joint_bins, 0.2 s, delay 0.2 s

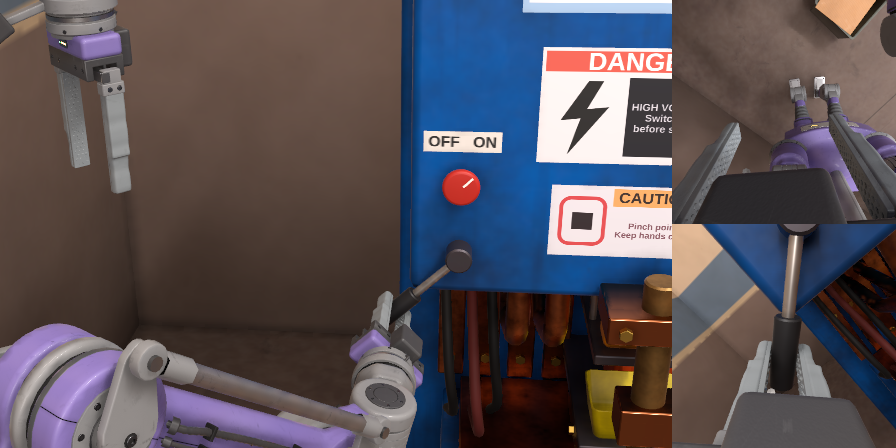R joints -12 26 121 99 33 -57, 645 103 1086, 71 71 0, 49 -49 -72, 21. L joints -3 2 32 0 83 3, 310 163 1342, 0 0 -100, 0 -100 0, 80. Torso joints 294. Camera -74 -723 1695, 55 72 -41, 79 -61 -2

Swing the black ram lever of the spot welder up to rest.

126 125 126 129 126 142 44 128 128 128 128 128 128 255 128
